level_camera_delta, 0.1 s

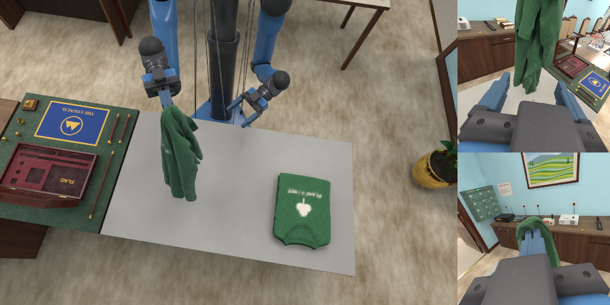R -136 641 385, 31 3 -95, -95 0 -31, 2. L 70 913 533, -76 27 -59, -61 0 79, 80. Base. Camera 1396, 4 92 38, 100 -4 0

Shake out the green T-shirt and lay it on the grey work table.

R494500486500510500498 L483502490499496500500 B500500500
